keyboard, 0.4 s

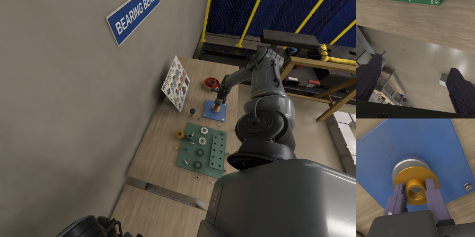R 328 825 592, 0 100 -1, -60 -1 -80, 30. L -114 521 -222, 33 76 -56, 52 35 78, 94. Base. Head -66 60. Camera 1761, 0 87 50, 100 0 0

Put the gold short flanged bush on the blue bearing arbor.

R> d4 f4 w4 x30
